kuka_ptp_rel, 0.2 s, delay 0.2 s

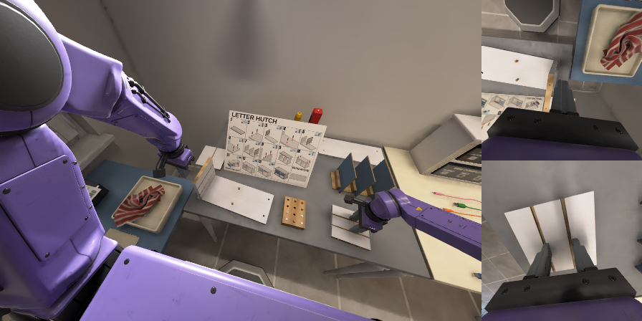R joints 112 71 35 108 68 66 -65, 426 -380 27, 0 0 -100, 99 -15 0, 42. L joints 163 -8 -12 130 30 -41 -20, 387 295 208, 1 0 -100, 11 99 0, 0. Torso joints 789. Base. Head 14 52. Camera 122 19 698, 60 15 -79, 24 -97 0

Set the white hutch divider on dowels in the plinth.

R: PTP_REL {A1 1.99, A2 4.11, A3 -1.54, A4 0.88, A5 -2.27, A6 1.58, A7 -2.69}
